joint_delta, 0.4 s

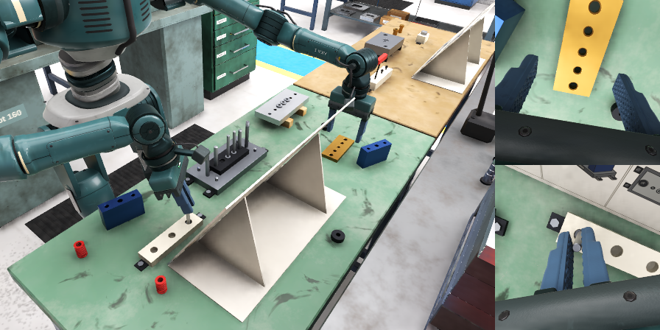R joints 51 44 -70 114 -128 77 29, 438 -134 69, 26 17 -95, 58 -82 1, 10. L joints 55 36 -46 58 -125 92 -77, 569 360 57, 0 0 -100, -100 -3 0, 76. Torso joints 480. Base. Camera 858 -526 644, -44 64 -63, 80 60 5

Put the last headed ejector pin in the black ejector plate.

R505501503505506508502490
